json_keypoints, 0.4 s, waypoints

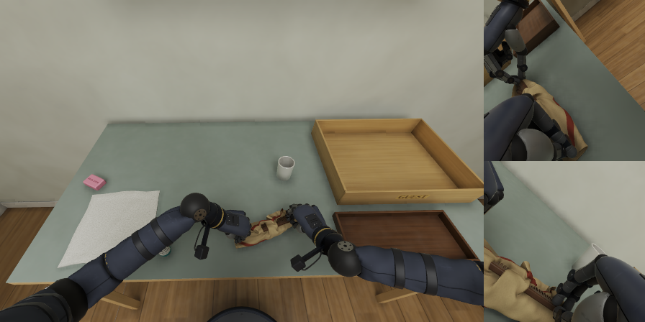R 425 -164 42, 35 11 -93, 88 29 37, 0, tips 16 43 122, 24 56 124, 6 57 124, -10 41 63, -21 39 57. L 374 11 14, 0 0 -100, -6 100 0, 0, tips 8 -50 123, 19 -42 122, 6 -47 64, -10 -43 56, -22 -42 51. Base. Head 0 49. Camera 128 0 674, 66 0 -75, 0 -100 0
{"right": {"points": [383.0, -177.6, 153.2, 416.6, -166.8, 38.1, 434.3, -160.9, 45.5], "thumb": [15.8, 42.9, 122.5], "index": [23.5, 56.4, 124.3], "middle": [6.5, 56.5, 124.1], "ring": [-9.7, 40.7, 62.6], "little": [-21.1, 39.2, 56.6]}, "left": {"points": [373.2, 11.1, 134.0, 372.9, 21.1, 14.0, 374.1, 1.1, 14.0], "thumb": [7.6, -49.7, 122.8], "index": [18.6, -41.5, 122.1], "middle": [6.0, -46.9, 64.3], "ring": [-10.2, -43.2, 55.8], "little": [-21.9, -41.9, 50.9]}, "base": [0.0, 0.0, 0.000], "head": [-0.001, 0.850]}

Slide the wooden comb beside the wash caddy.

{"right": {"points": [385.7, -184.2, 154.3, 419.0, -173.4, 39.0, 437.0, -167.4, 46.6], "thumb": [15.7, 43.0, 121.6], "index": [23.4, 55.9, 124.2], "middle": [6.4, 56.2, 123.7], "ring": [-9.7, 40.8, 62.7], "little": [-20.8, 39.1, 56.6]}, "left": {"points": [373.9, 11.3, 132.0, 373.4, 21.6, 12.1, 374.6, 1.6, 12.0], "thumb": [16.6, -68.2, 115.7], "index": [20.5, -28.2, 114.5], "middle": [6.2, -45.4, 63.6], "ring": [-10.2, -42.9, 55.7], "little": [-21.3, -41.2, 51.1]}, "base": [0.0, 0.0, 0.001]}
